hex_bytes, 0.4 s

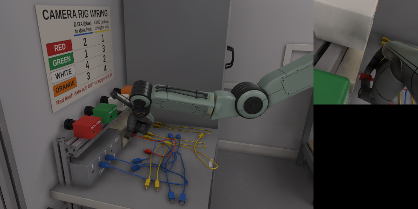R -105 475 875, -38 93 1, 39 15 91, 1, tips 22 41 128, 24 68 130, 8 54 76, -13 51 67. Camera 512, 0 36 93, 100 0 0

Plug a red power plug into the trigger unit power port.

801801800800800800FFF81F8D677D82D742774800800800800800800
